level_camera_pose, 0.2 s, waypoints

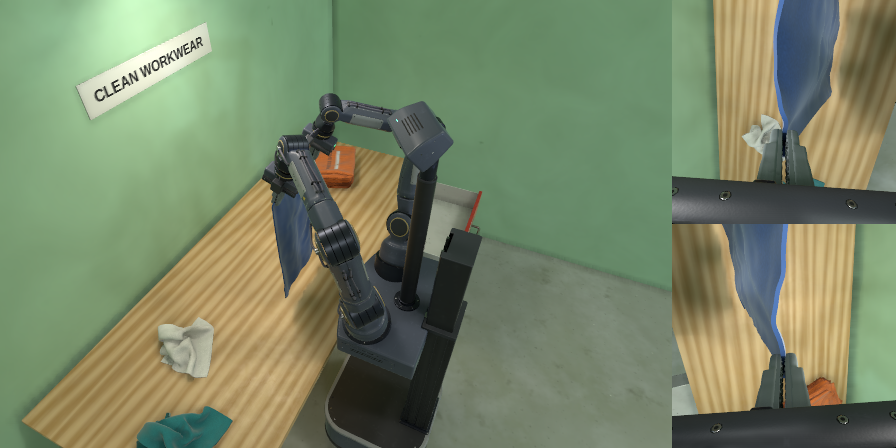R -90 851 1245, -31 94 14, -85 -34 39, 2. L -188 853 1032, -31 94 14, 85 34 -39, 3. Base. Camera 2184, 0 68 73, 100 1 0
R477713561469594514415466539002 L453713508469594514585534461003 B500500500

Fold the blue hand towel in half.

R477713561469594514414466539000 L453713508469594514585534461006 B507460501
